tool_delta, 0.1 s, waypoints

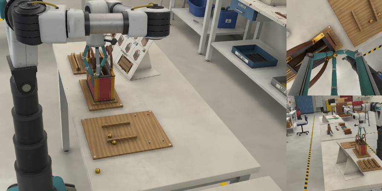R -154 750 1366, 1 100 0, -71 1 -71, 14, tips 0 -11 200, 14 7 200, -13 7 199. Base. Camera 909, 4 53 85, 100 -8 0

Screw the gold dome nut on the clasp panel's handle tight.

R500501501500500561486t500501500i499499499m500500500 B500500500
